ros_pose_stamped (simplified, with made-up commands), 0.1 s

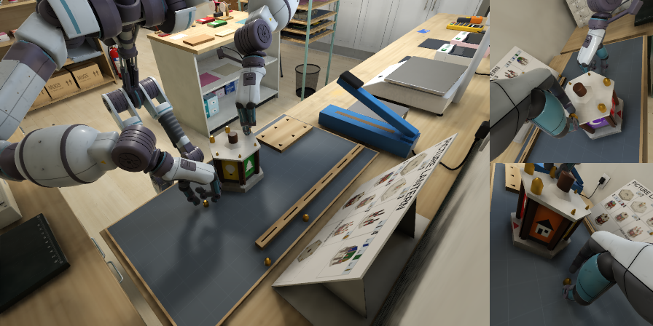R 694 -193 39, 2 2 -100, 63 77 3, 16, tips 22 33 153, 23 84 155, 9 54 93. L 662 24 161, 1 -2 -100, -67 74 -2, 1, tips 21 -42 153, 24 -73 155, 9 -55 79. Base. Camera 1161 -437 610, -57 49 -66, 70 71 -7
right_pose: {position: {x: 0.6944, y: -0.1934, z: 0.0393}, orientation: {x: 0.336, y: 0.942, z: 0.014, w: 0.006}}
right_gripper: {position: 0.0160}
right_thumb: {thumb_x: 0.0217, thumb_y: 0.0327, thumb_z: 0.1530}
right_index: {index_x: 0.0229, index_y: 0.0839, index_z: 0.1548}
right_middle: {middle_x: 0.0088, middle_y: 0.0544, middle_z: 0.0926}
left_pose: {position: {x: 0.6624, y: 0.0235, z: 0.1613}, orientation: {x: -0.362, y: 0.932, z: -0.010, w: 0.003}}
left_gripper: {position: 0.0014}
left_thumb: {thumb_x: 0.0214, thumb_y: -0.0421, thumb_z: 0.1529}
left_index: {index_x: 0.0242, index_y: -0.0728, index_z: 0.1548}
left_middle: {middle_x: 0.0086, middle_y: -0.0550, middle_z: 0.0788}
base: {forward: 0.0000, left: 0.0000, turn_left: 0.000}

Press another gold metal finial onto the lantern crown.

right_gripper: {position: 0.0161}
right_thumb: {thumb_x: 0.0218, thumb_y: 0.0328, thumb_z: 0.1530}
right_index: {index_x: 0.0229, index_y: 0.0838, index_z: 0.1547}
right_middle: {middle_x: 0.0088, middle_y: 0.0544, middle_z: 0.0928}
left_pose: {position: {x: 0.6624, y: 0.0235, z: 0.1582}, orientation: {x: -0.362, y: 0.932, z: -0.010, w: 0.003}}
left_gripper: {position: 0.0000}
left_thumb: {thumb_x: 0.0223, thumb_y: -0.0528, thumb_z: 0.1496}
left_index: {index_x: 0.0259, index_y: -0.0617, index_z: 0.1512}
left_middle: {middle_x: 0.0086, middle_y: -0.0551, middle_z: 0.0788}
base: {forward: -0.0001, left: 0.0000, turn_left: 0.000}
